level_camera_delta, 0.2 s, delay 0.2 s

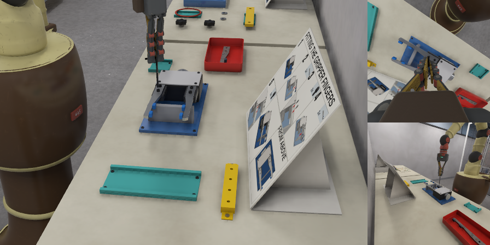R -86 511 1249, 1 100 0, -41 1 91, 4. Base. Camera 691, -1 50 86, 100 1 0

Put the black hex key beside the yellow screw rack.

R502498497500496501496 B500500500
